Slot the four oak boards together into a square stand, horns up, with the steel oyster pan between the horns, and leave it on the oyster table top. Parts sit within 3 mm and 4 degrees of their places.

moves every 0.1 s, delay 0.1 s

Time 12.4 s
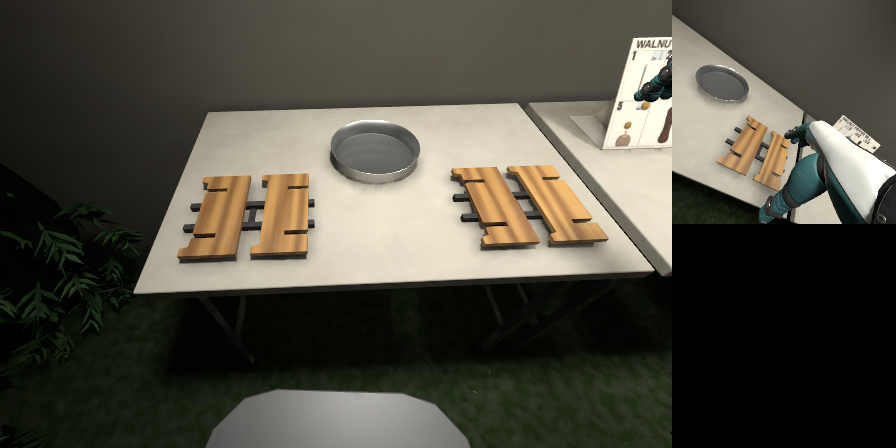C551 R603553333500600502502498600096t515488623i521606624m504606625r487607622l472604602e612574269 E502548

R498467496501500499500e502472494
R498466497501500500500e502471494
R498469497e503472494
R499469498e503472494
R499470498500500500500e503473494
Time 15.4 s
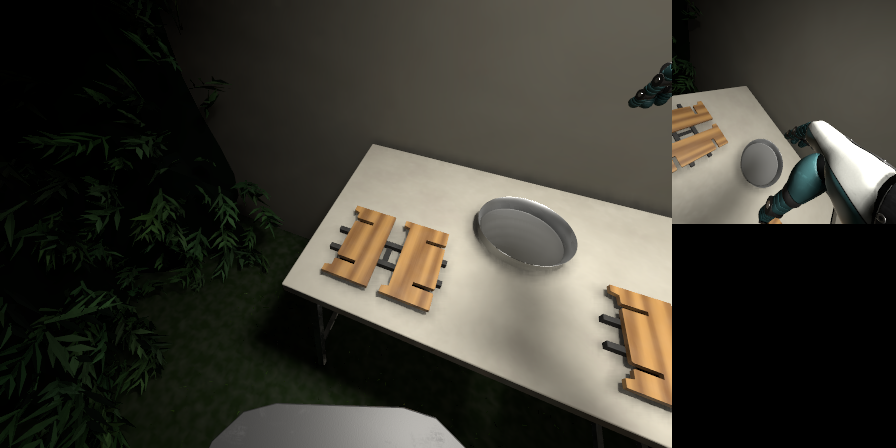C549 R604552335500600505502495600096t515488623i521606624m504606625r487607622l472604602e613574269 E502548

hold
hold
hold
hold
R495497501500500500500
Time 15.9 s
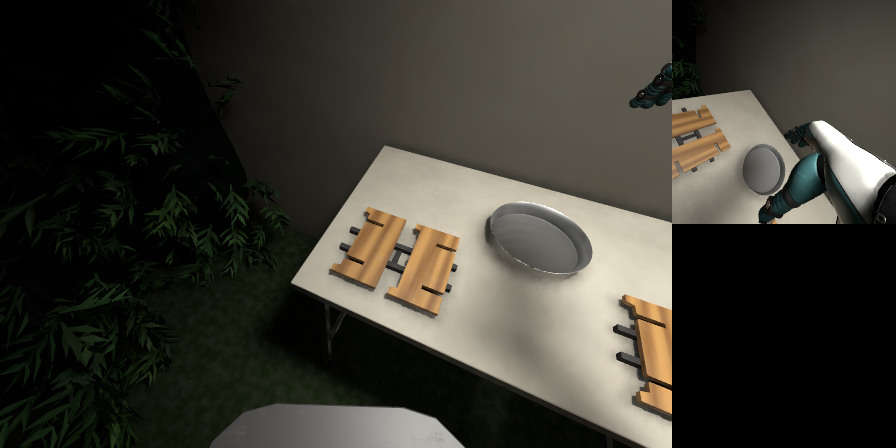C549 R604553336500600505502495600096t515488623i521606624m504606625r487607622l472604602e612574271 E502548

hold
hold
hold
hold
E494500
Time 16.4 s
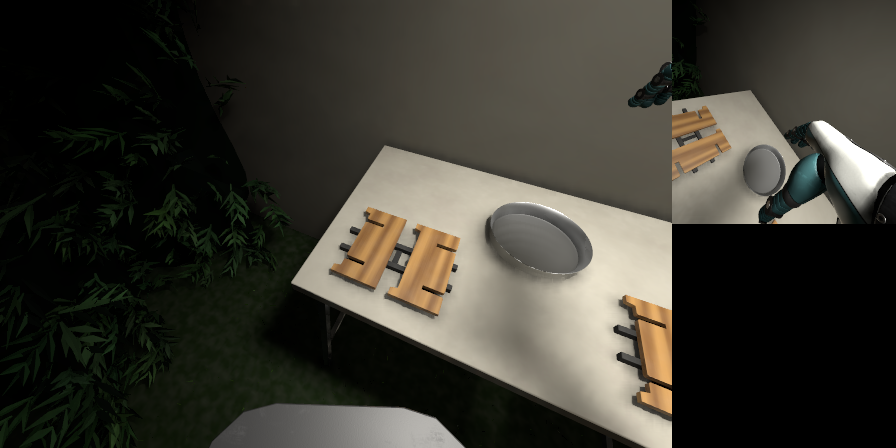C549 R604552336500600505502495600096t515488623i521606624m504606625r487607622l472604602e612574270 E502548

E474501
E442502
E407503
E377503
E361504
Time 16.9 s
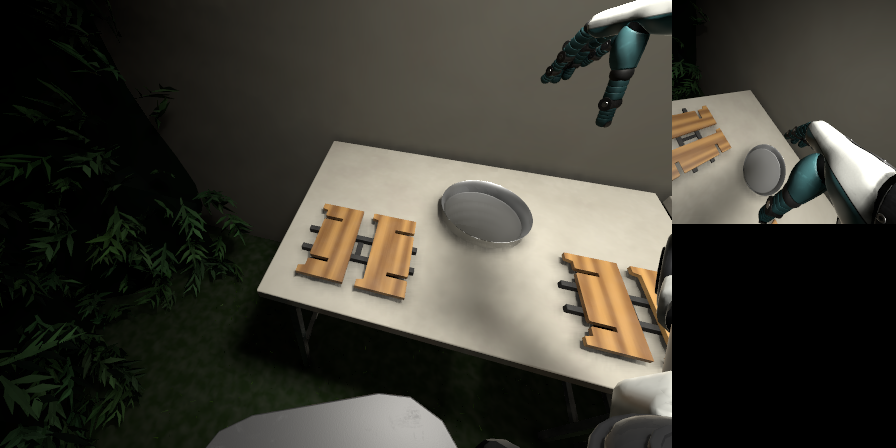C550 R565552363498600505471495596096t515488623i521606624m504606625r487607622l472604602e594574304 E484549

E359504
E371504
E397503
E432502
hold
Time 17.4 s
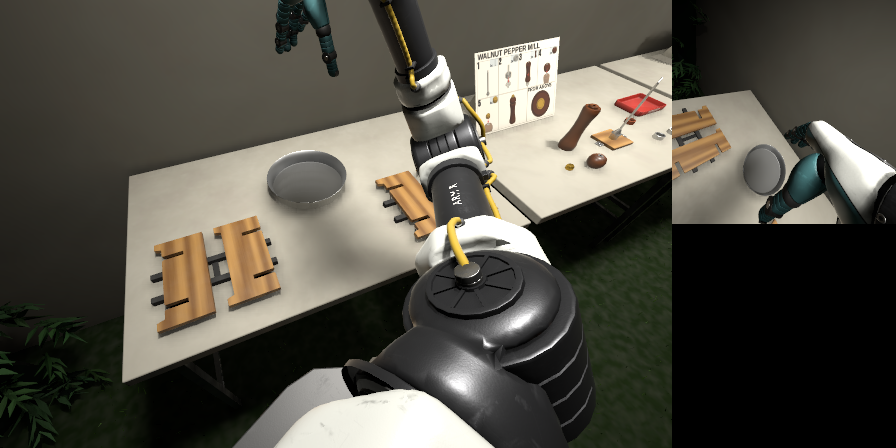C551 R474552378496600503421495561096t515488623i521606624m504606625r487607622l472604602e531574346 E448550

hold
hold
R499498498
hold
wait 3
Ri501500500m501500500r500484501l500495502
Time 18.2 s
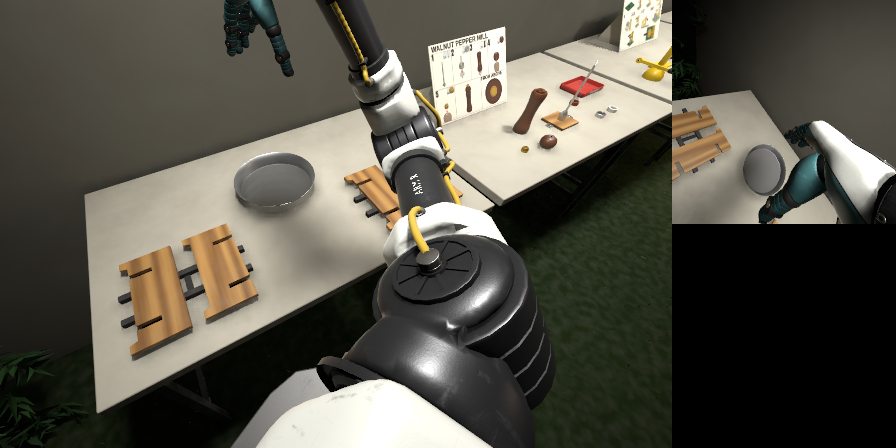C551 R466552376496600503418495557096t515488623i521606624m504606625r487607622l472604602e525573348 E445550

Ri502500500r500456492l502471507
Ri502500500m502500500r502438465l506442491
Rr503453448l507442463
Rr502479458l505468455
Rl501493470
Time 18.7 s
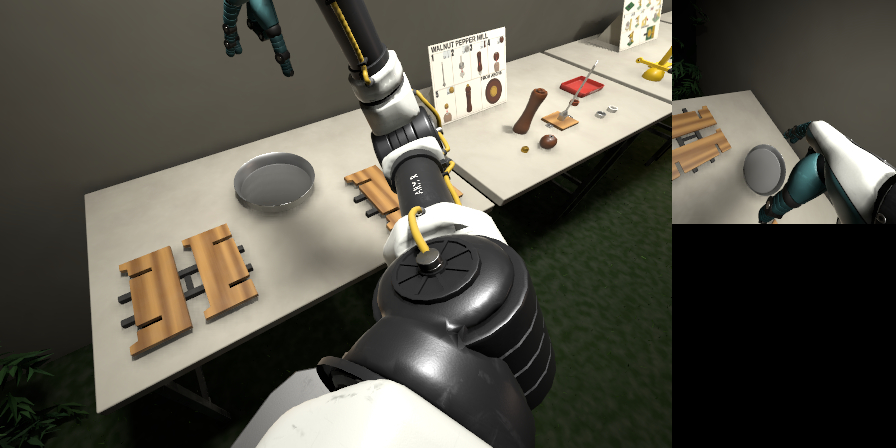C551 R466552376496600503418495557096t515488623i523606624m506606625r490540574l479538573e525574348 E445550

Rl500500490
R499498499t500503501i501496501m500496500r500501496l500500494
R499501502501499499500t500512501i501485501m500488500
R498506507501498498500m500488500
R497514514501497496500t500512500i500489500m500488500r500500499
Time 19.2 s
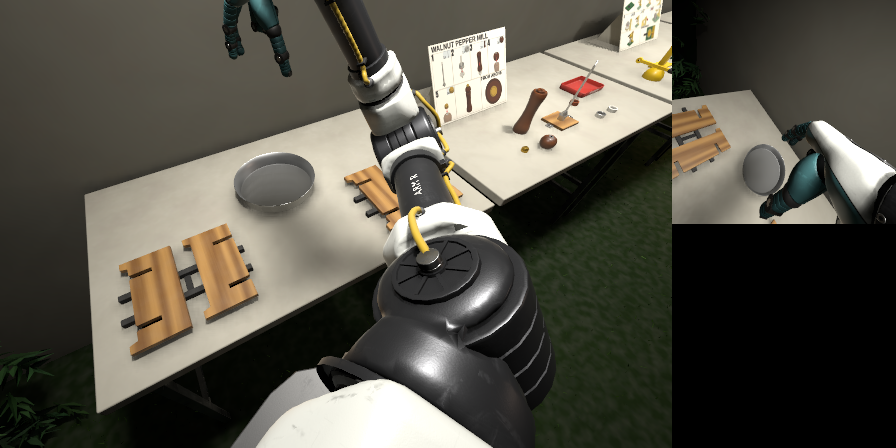C551 R466553378497600504417495556081t515498625i524592626m506596625r490541567l478539560e525574348 E445550

R497521520502497495500t500511500i500489500m500488500
R498527524503496493500t500513500i500488500m500488500
R500530525503495492500t500513500i500489500m500488500
R502533525503494492500t500511500i500488500m500488500
R504533523503494492500t500510500i500488500m500488500
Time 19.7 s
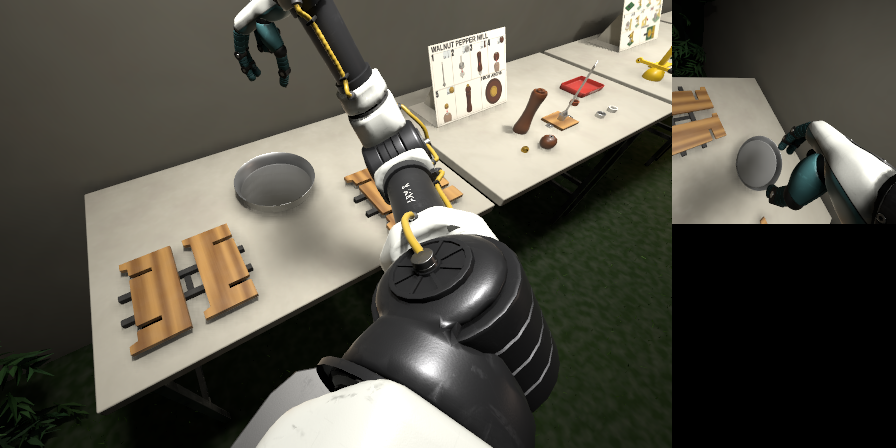C551 R466567389508599507413503549047t515515624i524576626m506578625r490540566l478539559e522580346 E445550

R507534521503495491500t500509500i500494500m500490500
R508534520503495490500t500508500i500496500m500495500
R509535519503494490500t500503500m500497500
R510535517503494490500m500499500
R512536515503494489500t500504499i499496499m500496499r500500499
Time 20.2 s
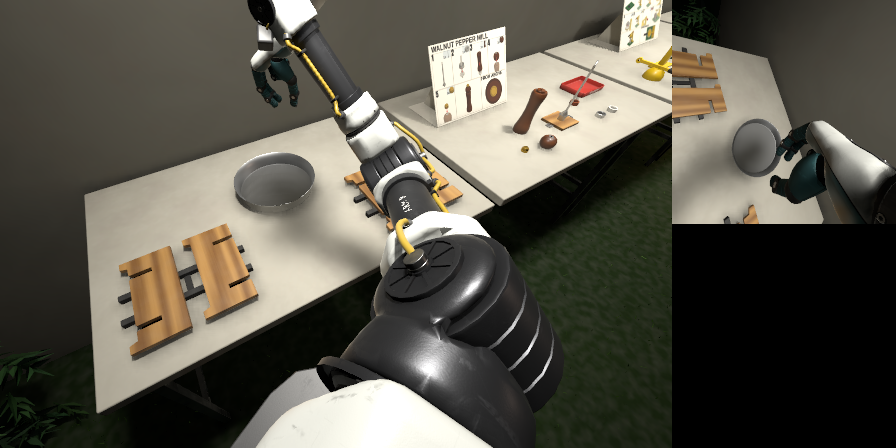C551 R471584400522597513410515541029t515524624i524568626m506568625r490540566l478539559e522586343 E445550

R513537514502493489500t500502500i500499500m500499500r500499500
R514537513501493488500r500499500
R514535512501493488500i500502500r500500501
R515535510501493488500i500501500r500501500
R517537508501492488500
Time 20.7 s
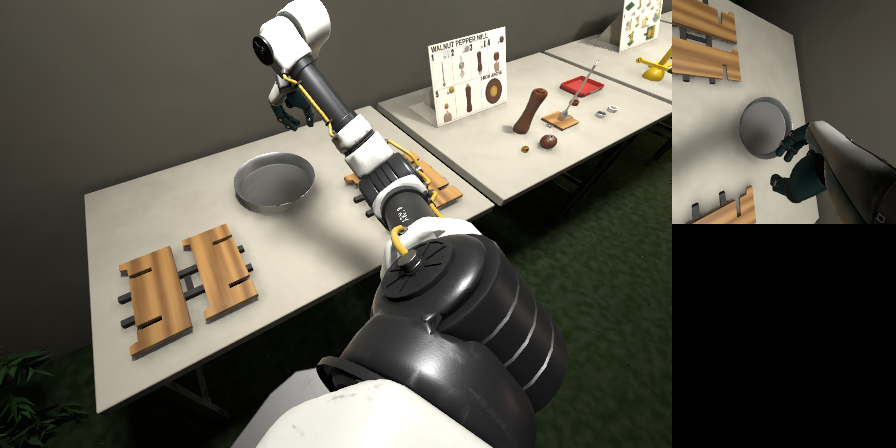C551 R478603408539590518411533530026t515526624i524567625m506567625r490540566l478539559e522592340 E445550

R518538506501492488500
R519538506500491487500
R519536506500491487500
R519536506499491487500
R521535504499491487500
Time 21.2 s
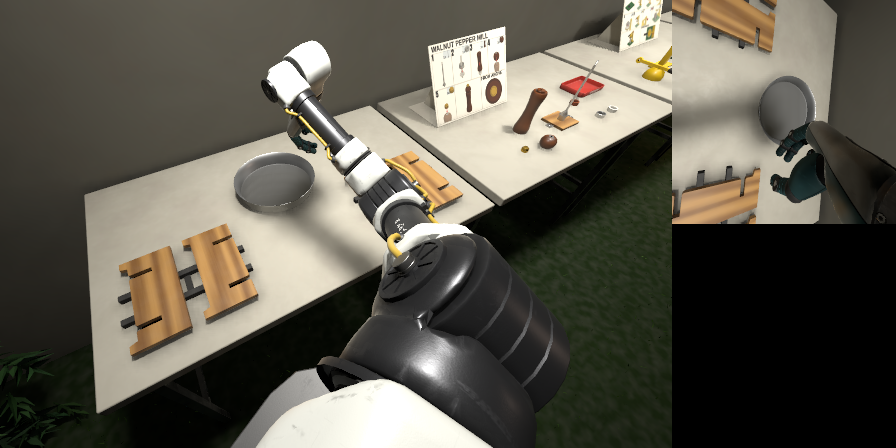C551 R489624412556579525417553516026t515526624i524567625m506567625r490540566l478539559e522598337 E445550

R522534503498491487500
R523532500498491487500
R523531498498490487500
R523529496497490488500
R522528495496490488500
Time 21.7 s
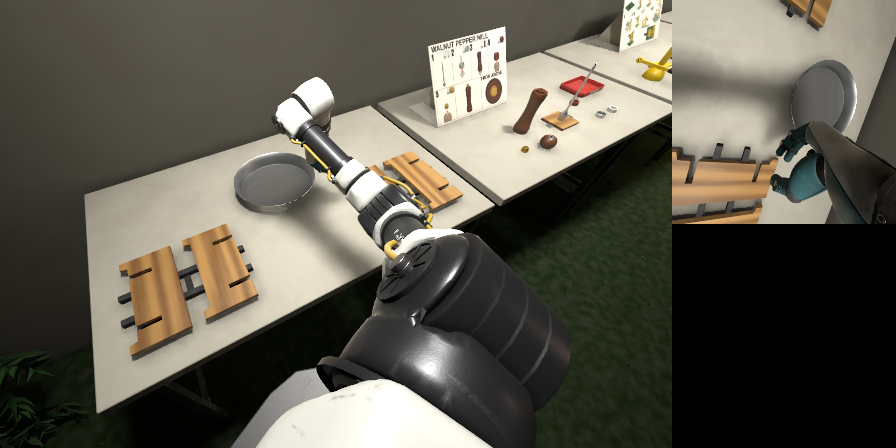C551 R500638413566568531428569502026t515526624i524567625m506567625r490540566l478539559e522603333 E445550

R523527496496490488500
R523526496496490488500
R523525495496491489500
R524525493496490488500
R522522493496491489500
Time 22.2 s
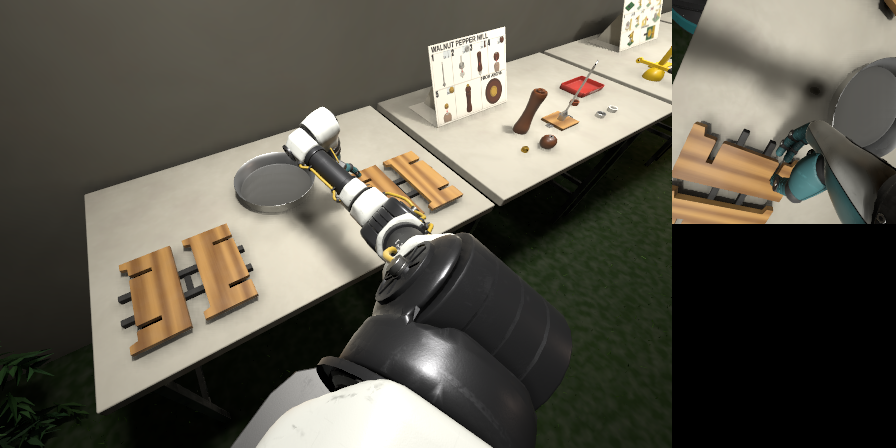C551 R511651412573557538444581486026t515526624i524567625m506567625r490540566l478539559e524608329 E445550

R520520492495492490500
R515515493496493493500
R511511494497495494500
R505505496
R501501498499499499500
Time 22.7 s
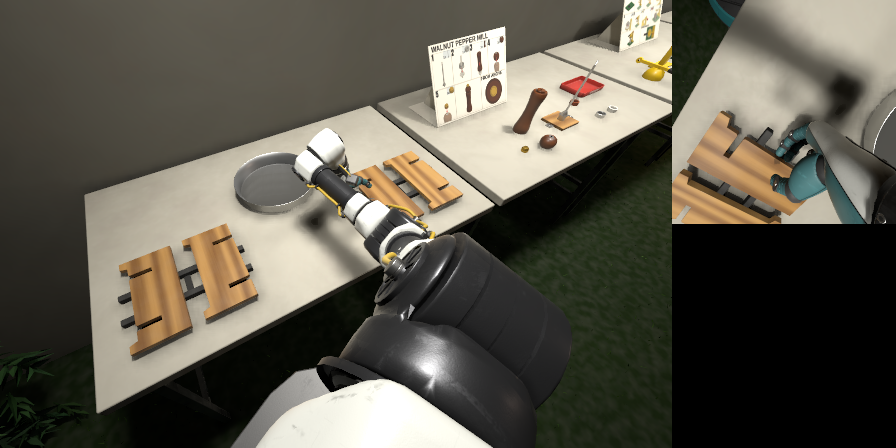C551 R518659409575550543456586476026t515526624i524567625m506567625r490540566l478539559e524611327 E445550

hold
hold
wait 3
R500497498
R500496497
hold
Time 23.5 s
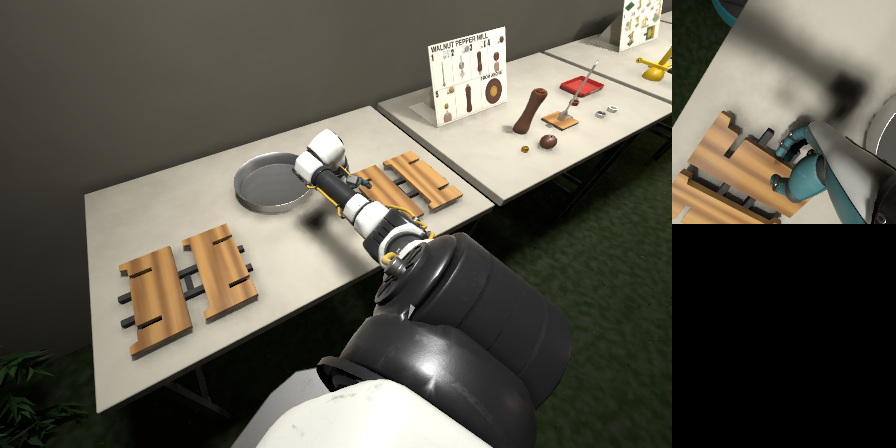C551 R518659409575550543456586475026t515526624i524567625m506567625r490540566l478539559e524611327 E445550

hold
R500498499
hold
R500498499
R501499499
R501501500500500501500
R502503501499500502500
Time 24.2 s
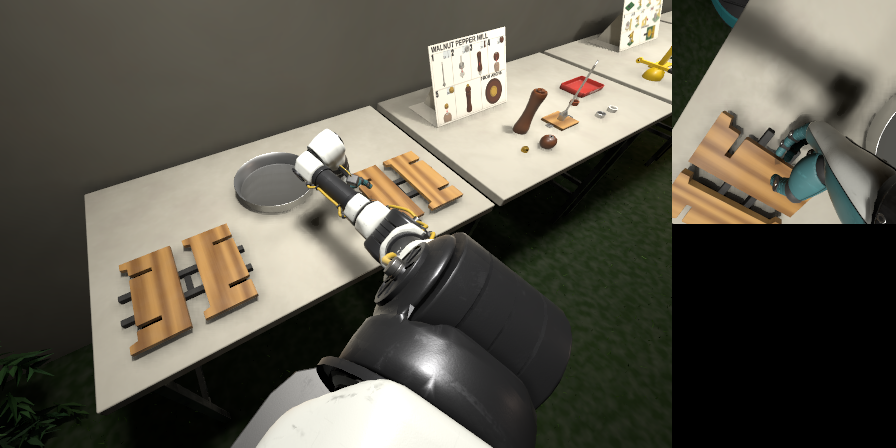C551 R519659410575551543456586475026t515526624i524567625m506567625r490540566l478539559e525611327 E445550

R502503501499500503500
R502503501499500503500
R502503501499499502500
R503503501499499502500
R503503500499500502500
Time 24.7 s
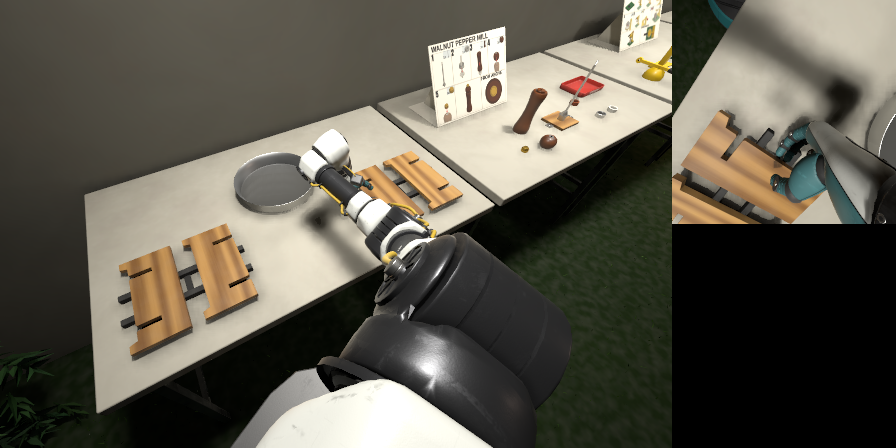C551 R520662411572555542453584473026t515526624i524567625m506567625r490540566l478539559e525610328 E445550

R502503500
R502504500499500501500
R502504500
R502504500499500501500
R501504500
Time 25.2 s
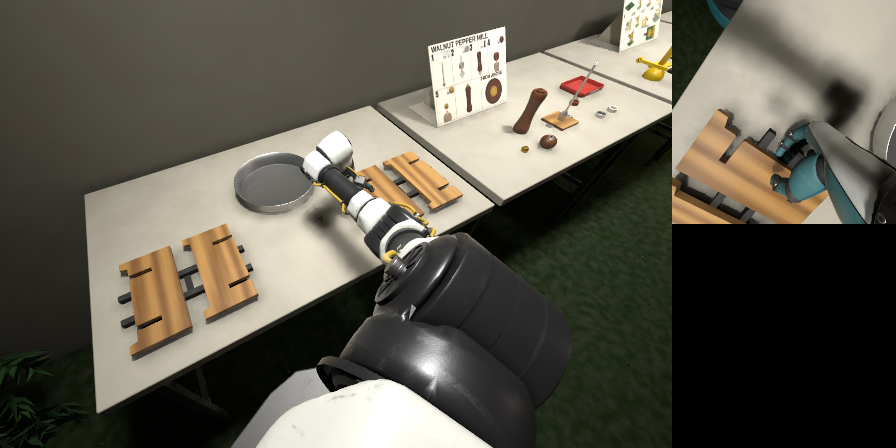C551 R521665411571557541451582472026t515526624i524567625m506567625r490540566l478539559e524609328 E445550

R501504499
R502503499
R502503499
R502504499
R501505499
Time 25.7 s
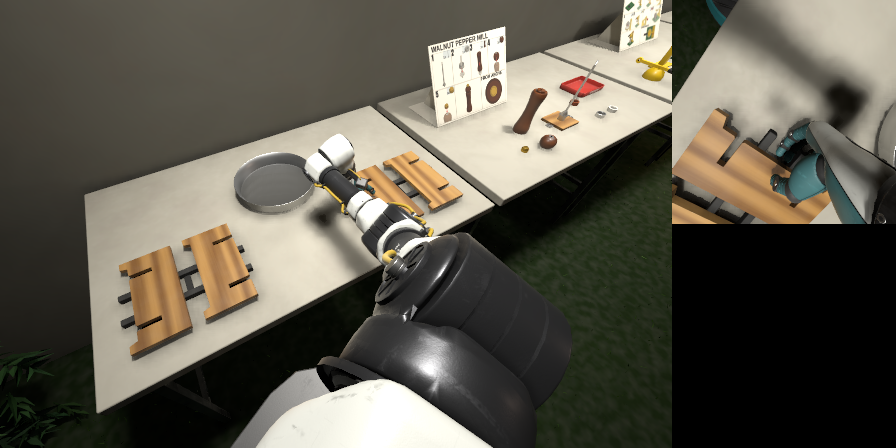C551 R521667412571557541451582471026t515526624i524567625m506567625r490540566l478539559e523609328 E445550

R501505499
R501503499
R501502499
R501501499m500502500
R500498499m501504501
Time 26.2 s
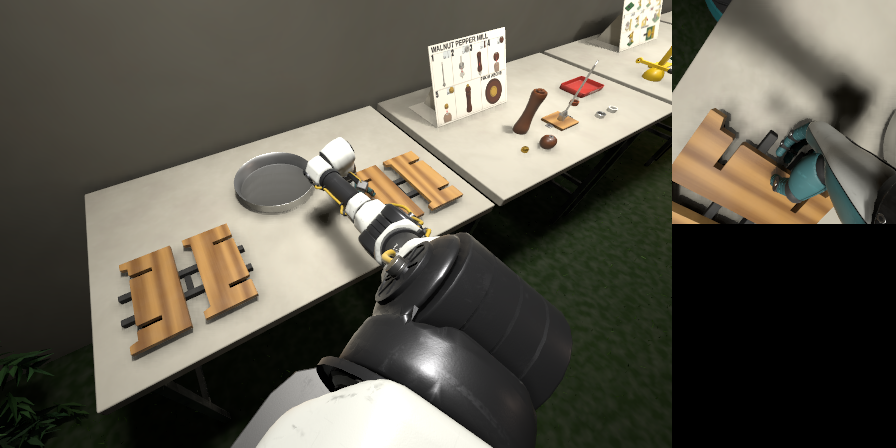C551 R522670412571557541450582471024t515526624i524567625m506564624r490540566l478539559e522609329 E445550

hold
Rm501506502
Rm500505501
hold
Rm500505501
Rt500498500i500502500m500507501
R501498498499500502500t500497500i500503500m500510501
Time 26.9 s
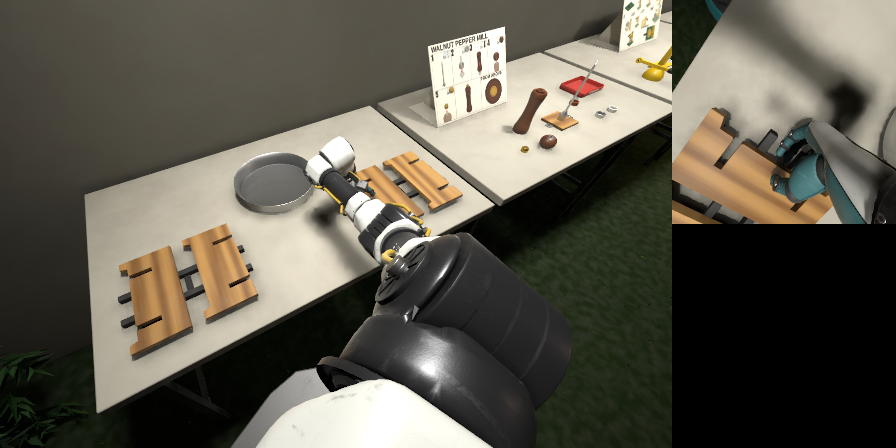C551 R522669412571557541450582471027t515525624i524568626m506566625r490540566l478539559e522609329 E445550

R502495497498500504500t500497500m500510501
R503494497497499506500m500510501
R503494498496499507500m500508501
R504496499495500508500
R504498500495500508500m500502501
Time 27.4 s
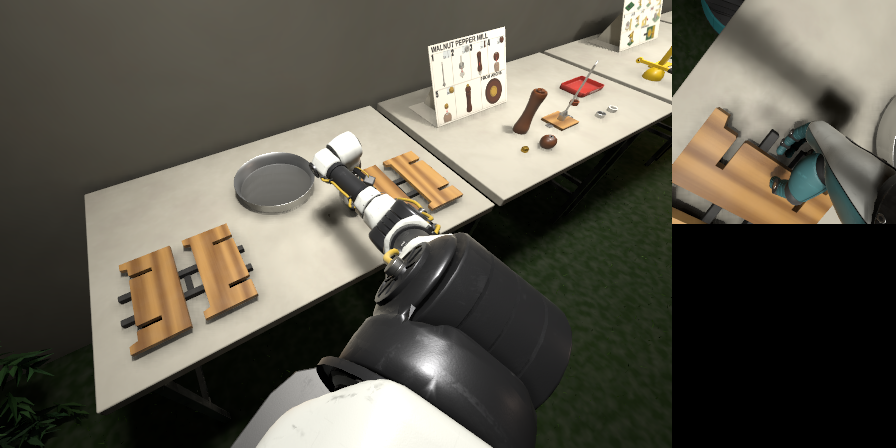C551 R523668412565566538443575467035t515523624i524570626m506577626r490540566l478539559e527607330 E445550

R503500500496500508500m500497500
R502502500497500505500m500494500
R501504500m500494499
hold
R500498498
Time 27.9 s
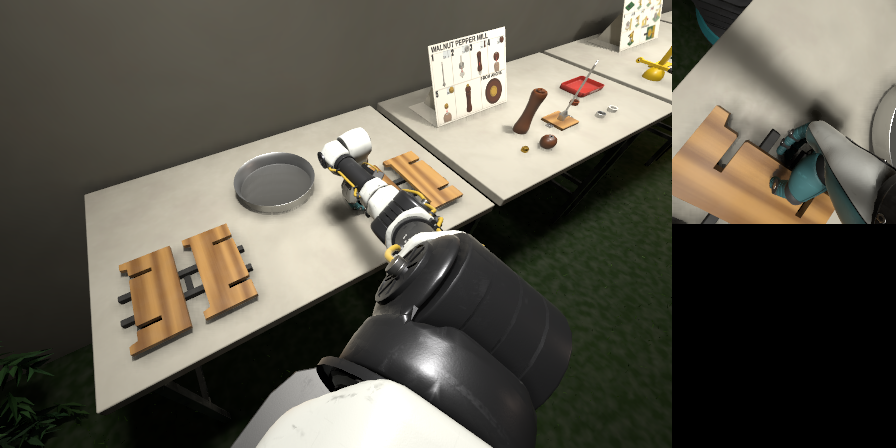C551 R523670413559572535438569463032t515523624i524570626m506569625r490540566l478539559e527604332 E445550

hold
Rm500502501
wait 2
Rm500501500
hold
R501498499
R503498500
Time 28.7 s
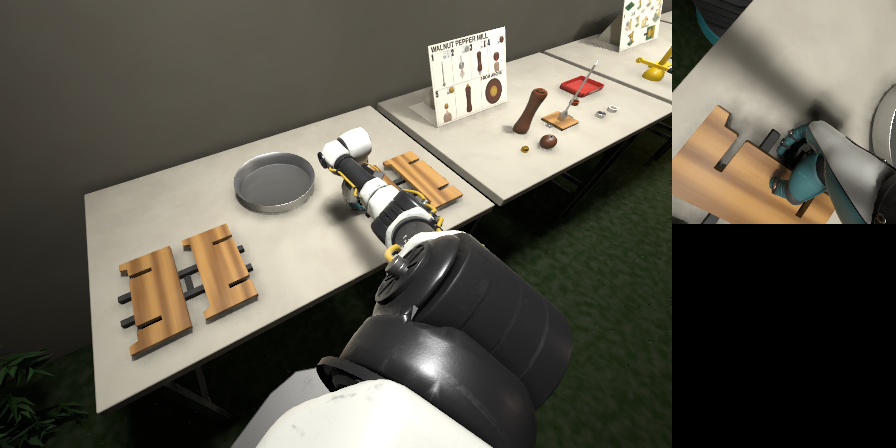C551 R524670413560572535438569463032t515523624i524570626m506570625r490540566l478539559e527604332 E445550

R505497501m500501500
R505498502
R505498502
R505498501
R506497501
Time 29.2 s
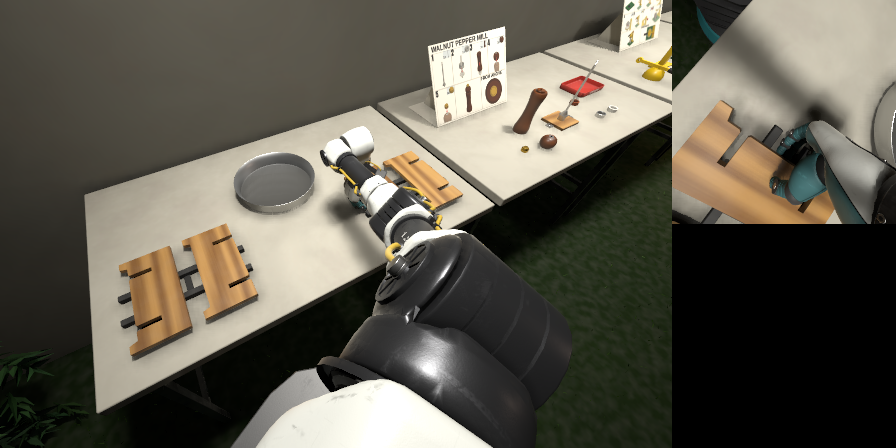C551 R526670414560572535438569463033t515523624i524570626m506571625r490540566l478539559e527603333 E445550

R505497501
hold
R501498499
hold
hold
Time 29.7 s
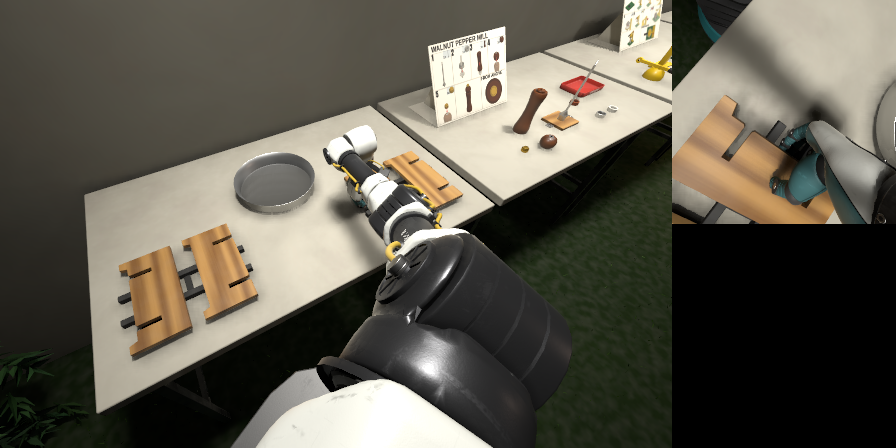C551 R527670415560572535438569463033t515523624i524571626m506571625r490540566l478539559e526602334 E445550

hold
hold
Rm500499500
R501498497
hold
Rm500501500
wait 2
R499496499
R499494499501501500500
R499491499
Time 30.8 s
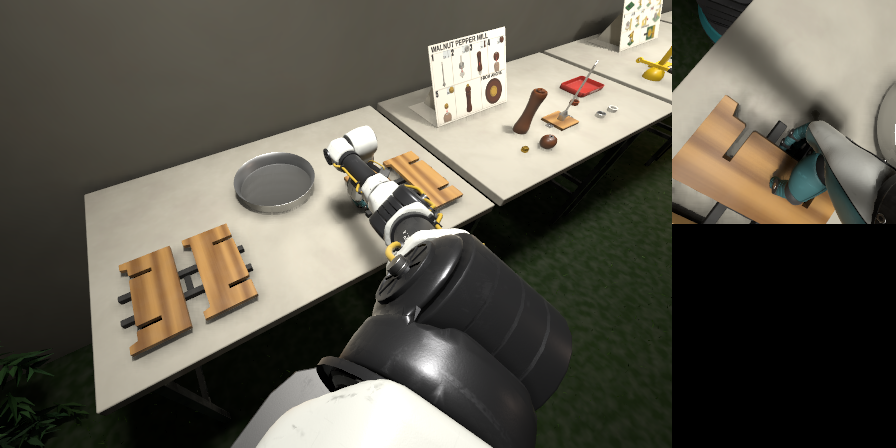C551 R527669415560572535438569464033t515523624i524571626m506571625r490540566l478539559e527602334 E445550

R500489498
R501487498
R502487498
R502487498
R502487499
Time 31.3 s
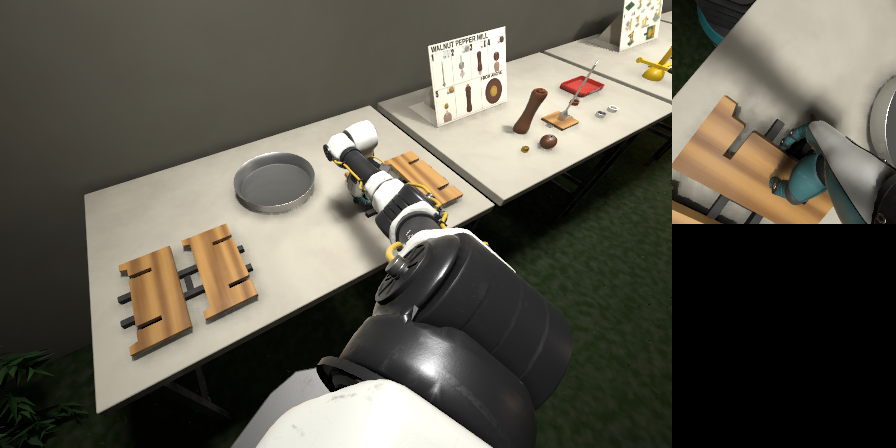C551 R528664415560572535438570465033t515523624i524571626m506571625r490540566l478539559e530602334 E445550

R502486499m500499500
R503487499i499498499
R503487500
R503487500
R503487500m500499500
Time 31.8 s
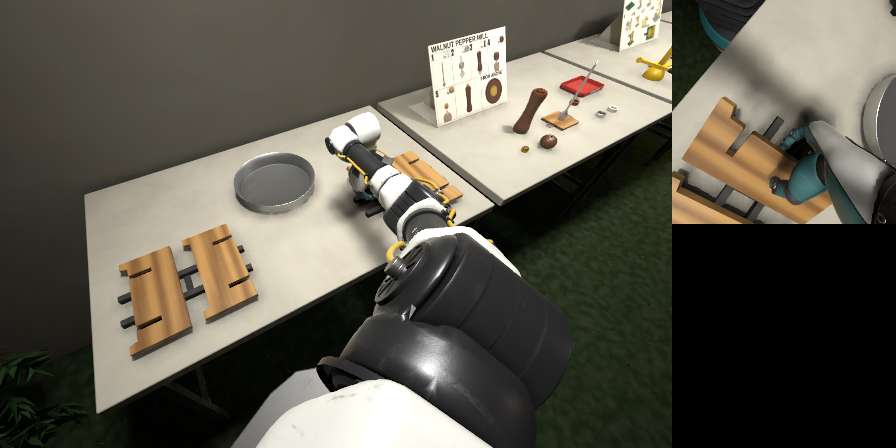C551 R529660416560572535437570465033t515523624i523570625m506571625r490540566l478539559e533600334 E445550

R503488500
R504488501
R505488501
R505489501i501499500
R505490500
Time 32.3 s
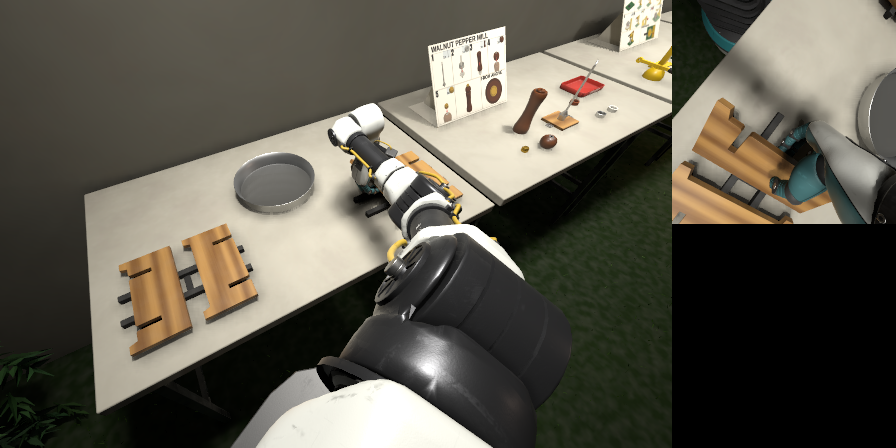C551 R531655417560572535437569465033t515523624i523570625m506571625r490540566l478539559e535597335 E445550

R504491499
R503493499
R501495498i500500501
hold
hold
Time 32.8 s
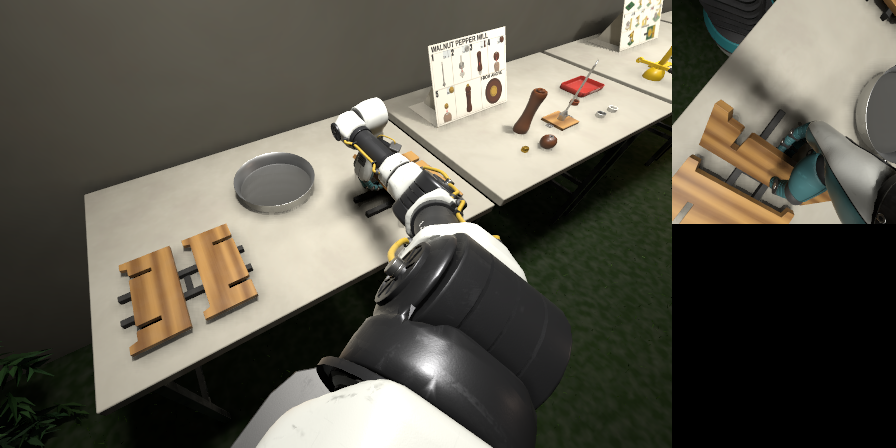C551 R532652418560572535437569465033t515523624i524571626m506571626r490540566l478539559e537596336 E445550

Ri499499500
hold
Rt500505500i500492499
hold
Rt500505500i500498500
Rt500505500i500502500
Rt500504500
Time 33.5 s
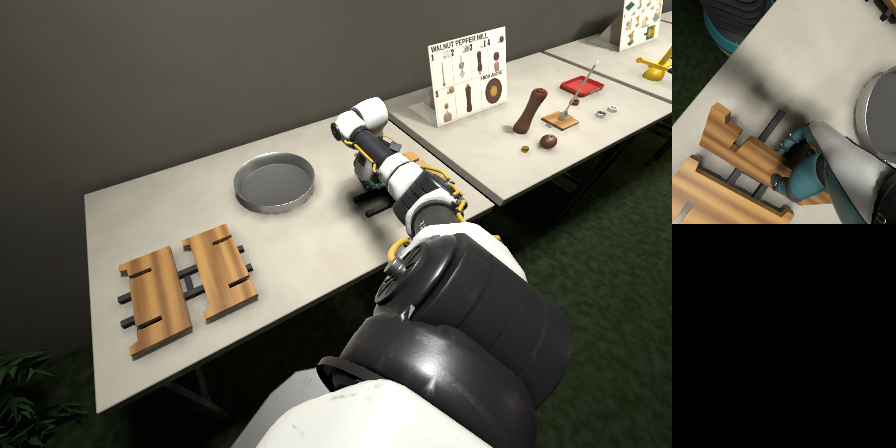C551 R532652417560572535437569465025t515528624i524567626m506570625r490540566l478539559e537596336 E445550

Rt500504500
Rt500504500
Rt500504500
Rt500504500
Rt500504500
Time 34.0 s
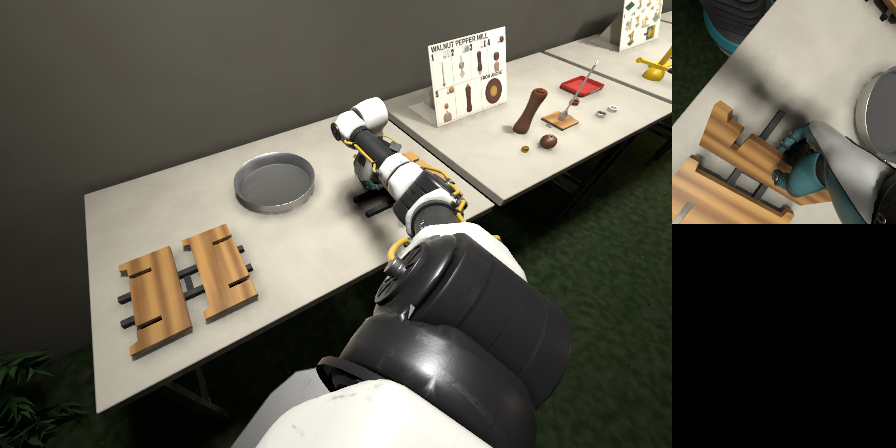C551 R532652417560572535437569465020t515535625i524569626m506570625r490540566l478539559e537596336 E445550

Rt500504500
Rt500504500
Rt500504500
Rt500504500
Rt500503498i499496499m500497499
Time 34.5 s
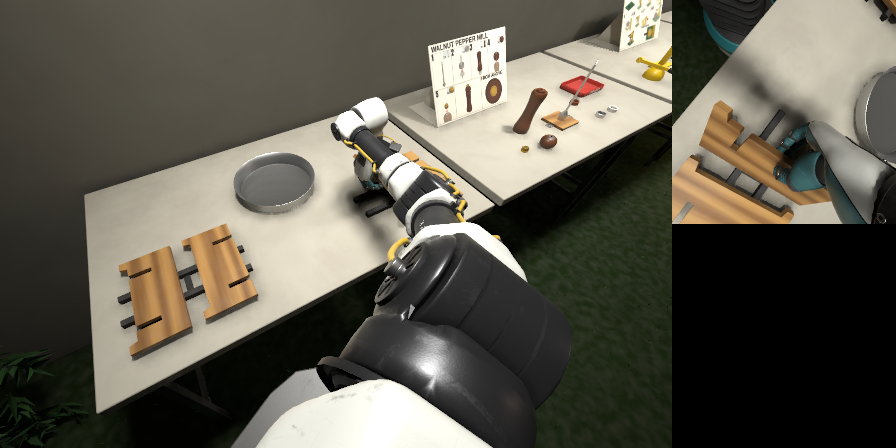C551 R532652417560572535437569465015t515540625i524569626m506570625r490540566l478539559e537596336 E445550

Rt501515493i498489497m500491497r500500498l501501498
Rt503527485i498482495m499485494r500500497
Rt505535478i497478492m499482492l501501497
Rt505533479r500500497
Rr500500497l500500498
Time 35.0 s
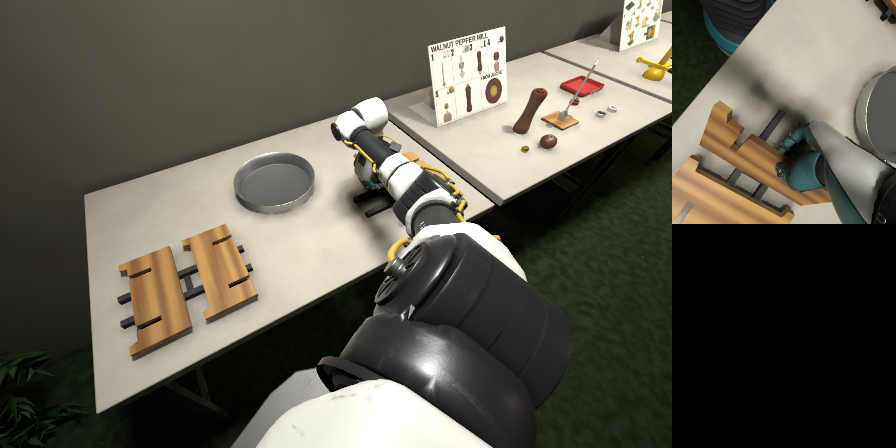C551 R532653417560572535437569465006t515546622i523566625m506567624r490540563l479540557e537596336 E445550

Rr500500497l500500498
Rt506532480r500500497l500500498
Rl500501498
Rr500501497l500501498
hold
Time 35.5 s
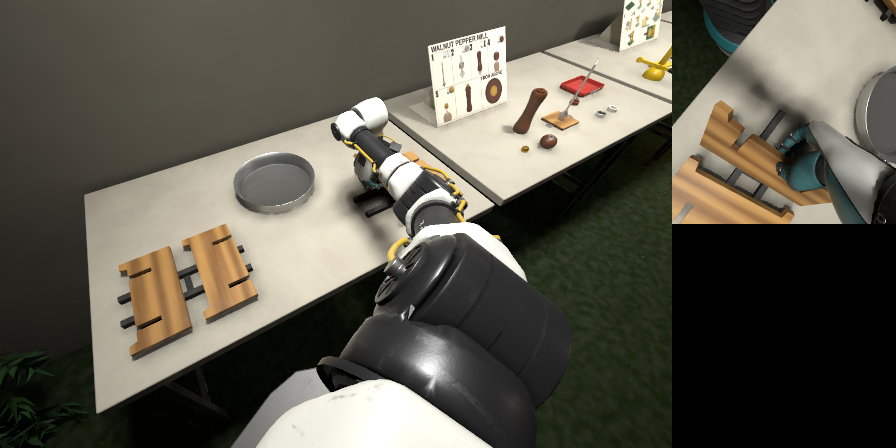C551 R532653417560572535437569464006t515546622i523566625m506567624r490540559l478541553e537596336 E445550

R500496498500500501500t505532480r500501498l500501498
R500492498499499502500
R501488498498499504500
R501485498497499505500r500501499
R501483497496499507500
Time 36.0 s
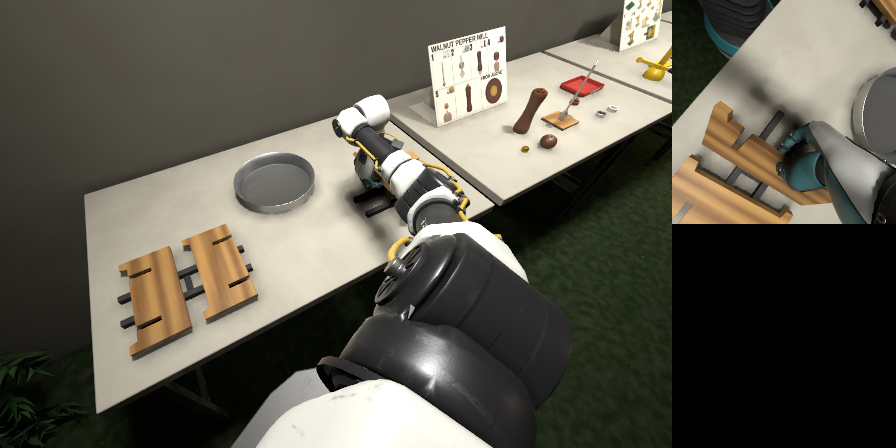C551 R532650417557575534435566462006t515546622i523566625m506567624r490542557l478542551e539594337 E445550

R498483495495499508500
R497484494495500509500
R494486491494500509500
R493487489494500509500
R491489486495500509500
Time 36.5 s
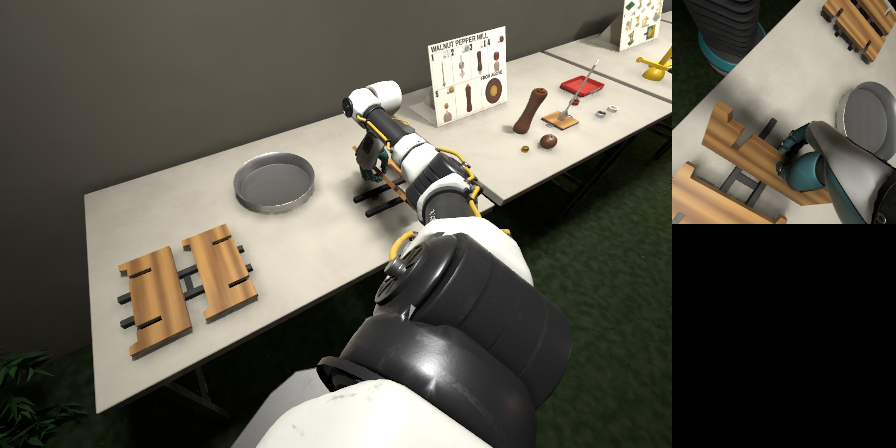C551 R530644415545585527427553456006t515546622i522566625m506567624r490542556l478542551e542588339 E445550

R491490485495500510500
R491491484495501510500
R490492485494501510500
R489494484494500509500
R488496484494500510500
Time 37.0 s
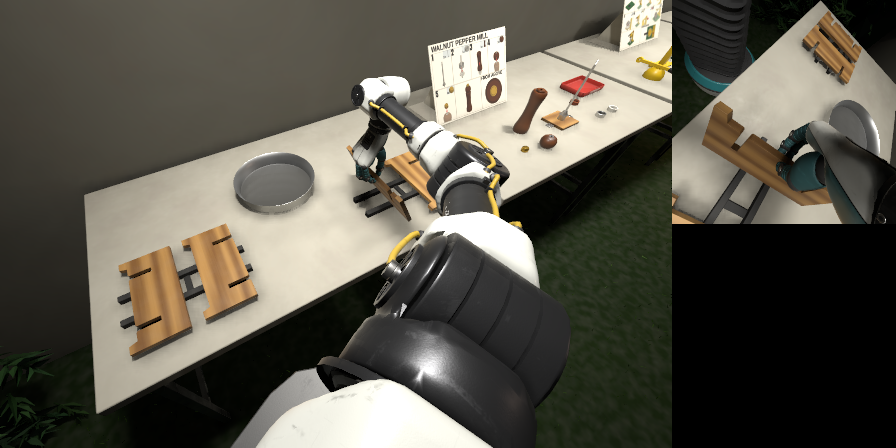C551 R525642409531593519420536452006t515546622i522566625m506567624r490542556l478542551e550582338 E445550

R487497484495500510500
R485498482494500511500
R484498481494500510500
R484497480494500510500t505531481r499501499
R484497480495500510500
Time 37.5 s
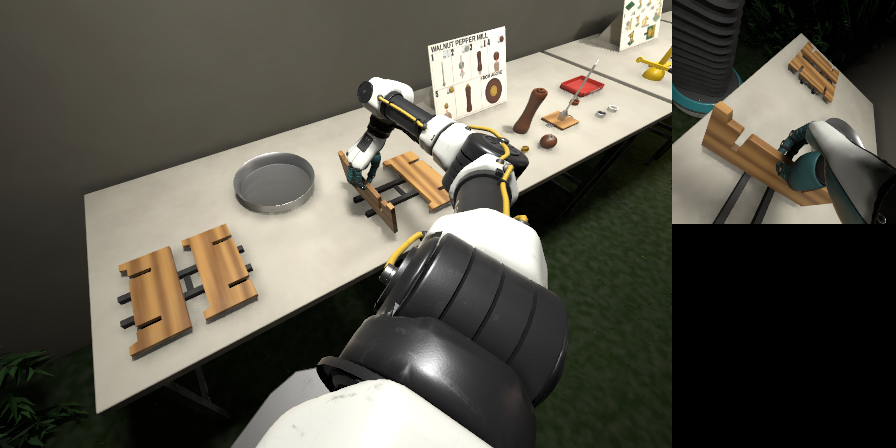C551 R517642401515599509415517450006t515546622i522566625m506566624r490542556l478542551e555577337 E445550

R484498480495500510500
R484498481495500509500
R485499482495500508500
R485501482496500507500
R486505483497500506500
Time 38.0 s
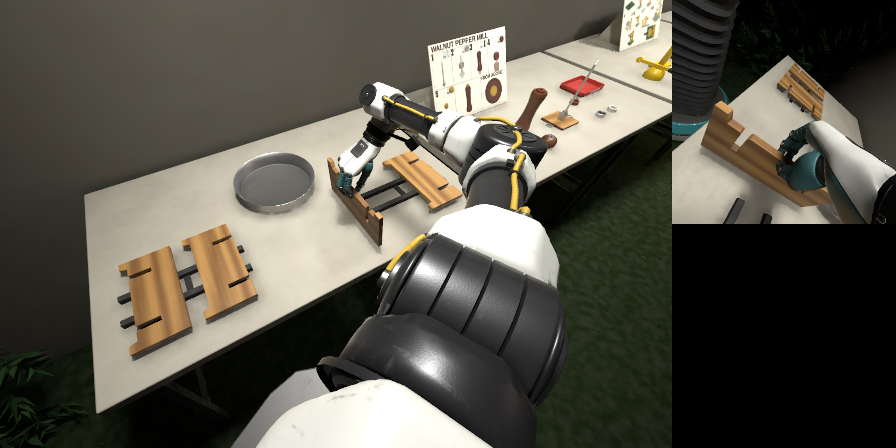C551 R509642392500600501414500449006t515546622i522566625m506566624r490543556l478542551e559573337 E445550

R488507485497500505500
R490508488497500504500
R492506490498500503500
R495503493499500502500
hold
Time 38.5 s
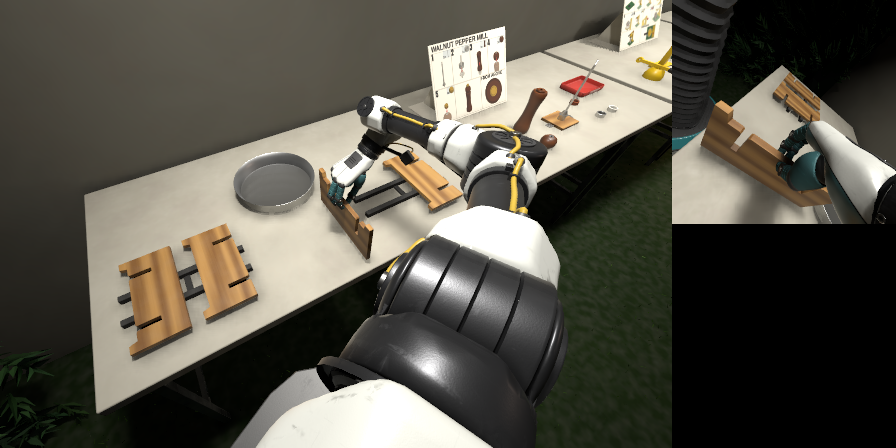C551 R504647387493600496414492449006t515546622i522566625m506566624r490543556l478542551e559576336 E445550

hold
hold
R500498498
R500499498
R499501498
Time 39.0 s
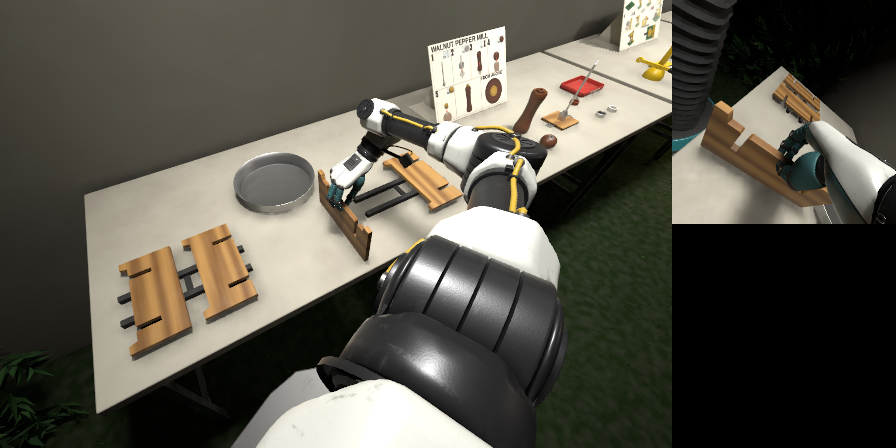C551 R503647386492600496414491449006t515546622i522566625m506566624r490543556l478542551e559576336 E445550

R499501498
R499501498
R500501499499500500500
R500502499t504530482
R500502499
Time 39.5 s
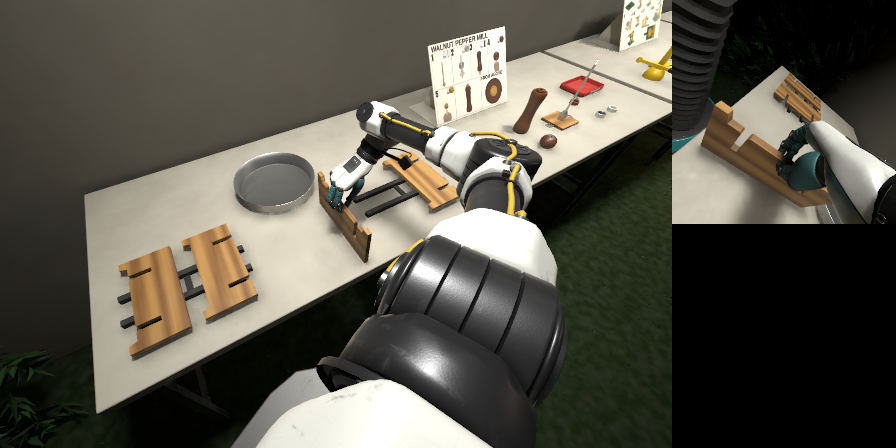C551 R503649386492600495415491449006t515546622i522566625m506566624r490543556l478542551e558580335 E445550

hold
R500499498
hold
hold
R499499498
hold
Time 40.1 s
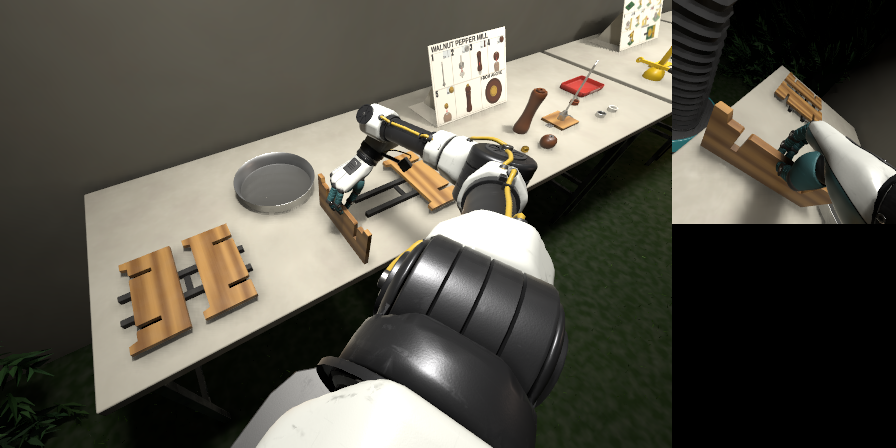C551 R503650386492600495415491449006t515546622i522566625m506566624r490543556l478542551e557581335 E445550

R500499498
R500499499
hold
R500500498
R500497498
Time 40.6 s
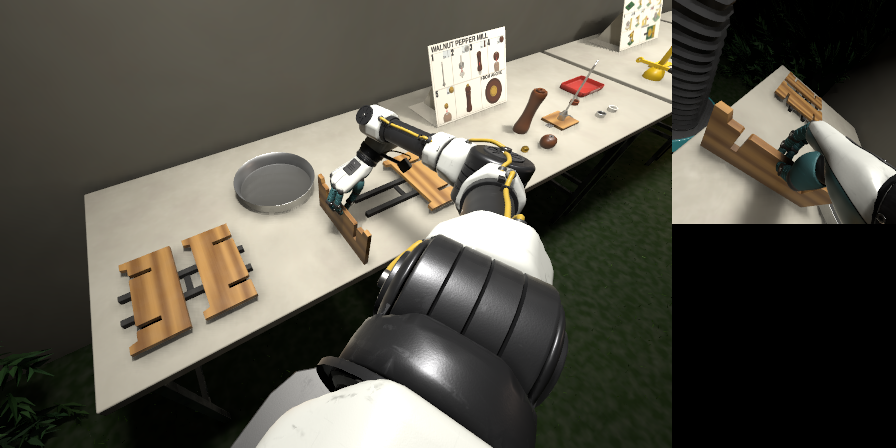C551 R503651387492600495415491449006t515546622i522566625m506566624r490543556l478542551e557581335 E445550

hold
hold
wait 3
R499498498
R499499498
hold
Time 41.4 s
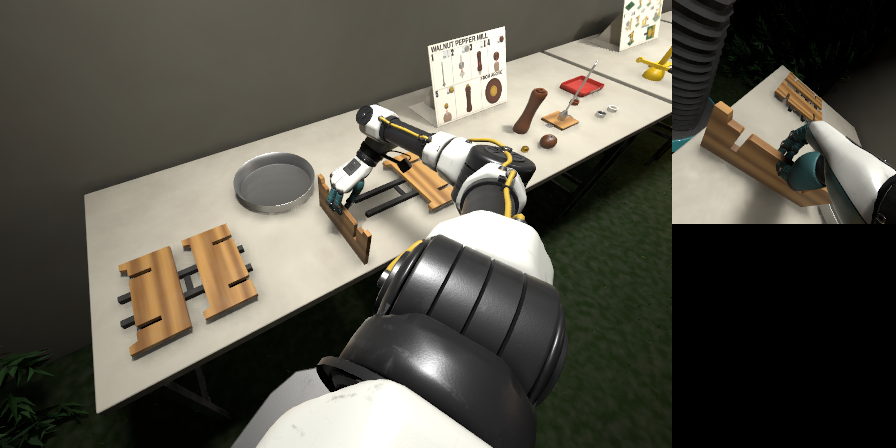C551 R503651386492600495415491449006t515546622i522566625m506566624r490543556l478542551e557581335 E445550

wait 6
R500500499t501516493i500488497m500491497
Rt501500500i500499500m500499500
Rt500498500i500502500m500502500
Rt500496500i499504500m500504500
Rt500483501i500511500m500511500r500499502l500499501
